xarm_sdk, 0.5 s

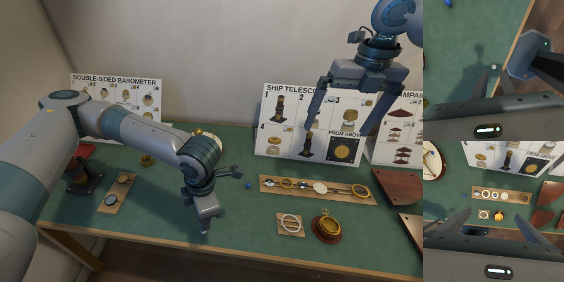R 590 -237 305, 0 0 -100, 0 -100 0, 128. L 390 84 84, 0 0 -100, -86 -50 0, 32. Base. Head 10 42. Camera 138 14 622, 73 13 -67, 17 -99 0
right.set_servo_cartesian([590.0, -237.3, 304.8, -180.0, 0.1, 0.0])
right.set_gripper_position(850)
left.set_servo_cartesian([390.3, 83.9, 83.5, 179.9, 0.3, -59.8])
left.set_gripper_position(211)
base.move(0.0, 0.0, 0.0)
head.move(9.9, 42.0)

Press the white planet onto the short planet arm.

right.set_servo_cartesian([590.0, -237.4, 304.7, -180.0, 0.1, 0.0])
left.set_servo_cartesian([388.6, 83.3, 46.6, 179.8, 0.1, -59.8])
base.move(0.0, -0.1, 0.0)
head.move(9.8, 42.0)
